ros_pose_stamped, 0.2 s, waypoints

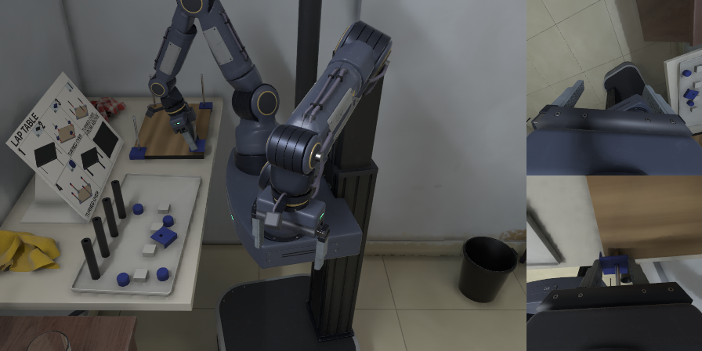R 246 -309 55, -34 7 -94, -19 -98 0, 49. L 124 448 268, 0 0 -100, 78 -62 0, 110. Base. Camera 302 1082 918, -16 -79 -59, -98 20 0
right_pose: {position: {x: 0.2463, y: -0.3090, z: 0.0554}, orientation: {x: -0.979, y: 0.096, z: 0.177, w: 0.019}}
right_gripper: {position: 0.0489}
left_pose: {position: {x: 0.1241, y: 0.4484, z: 0.2680}, orientation: {x: 0.901, y: 0.434, z: 0.002, w: 0.001}}
left_gripper: {position: 0.1100}
base: {forward: 0.0000, left: 0.0000, turn_left: 0.000}

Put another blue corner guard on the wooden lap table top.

right_pose: {position: {x: 0.2468, y: -0.3089, z: 0.0390}, orientation: {x: -0.980, y: 0.096, z: 0.174, w: 0.020}}
right_gripper: {position: 0.0391}
left_pose: {position: {x: 0.1239, y: 0.4485, z: 0.2679}, orientation: {x: 0.901, y: 0.434, z: 0.001, w: 0.001}}
base: {forward: 0.0002, left: 0.0001, turn_left: 0.000}
